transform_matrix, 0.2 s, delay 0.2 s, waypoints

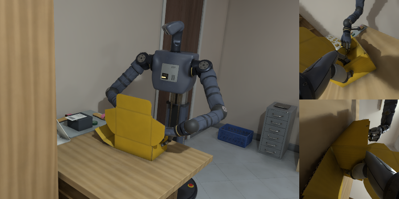R 561 -66 32, 73 -2 -68, 4 100 1, 0, tips 13 41 124, 23 53 125, 7 52 124, -10 43 56, -22 41 51. L 546 167 66, -1 -34 -94, 5 94 -34, 12, tips 16 -37 123, 24 -63 125, 6 -64 125, -10 -42 57, -22 -42 52. Base. Camera 1723 668 661, -86 -43 -27, -46 88 7
right matrix: -0.678 0.040 0.734 0.561 0.033 0.999 -0.024 -0.066 -0.734 0.008 -0.679 0.032; gripper: 0.000; thumb: 0.013 0.041 0.124; index: 0.023 0.053 0.125; middle: 0.007 0.052 0.124; ring: -0.010 0.043 0.056; little: -0.022 0.041 0.051
left matrix: -0.999 0.047 -0.013 0.546 0.048 0.938 -0.342 0.167 -0.004 -0.342 -0.940 0.066; gripper: 0.012; thumb: 0.016 -0.037 0.123; index: 0.024 -0.063 0.125; middle: 0.006 -0.064 0.125; ring: -0.010 -0.042 0.057; little: -0.022 -0.042 0.052
base: 0.000 0.000 0.000

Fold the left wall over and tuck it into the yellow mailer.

right matrix: -0.667 0.036 0.744 0.561 0.021 0.999 -0.030 -0.069 -0.744 -0.004 -0.668 0.018; thumb: 0.021 0.076 0.105; index: 0.020 0.036 0.117; middle: 0.004 0.036 0.115; ring: -0.011 0.043 0.056; little: -0.021 0.041 0.051
left matrix: -0.999 0.050 -0.010 0.548 0.051 0.989 -0.139 0.168 0.003 -0.139 -0.990 0.043; gripper: 0.001; thumb: 0.017 -0.054 0.116; index: 0.022 -0.051 0.121; middle: 0.006 -0.052 0.120; ring: -0.010 -0.043 0.056; little: -0.021 -0.042 0.051
base: 0.000 0.000 0.001
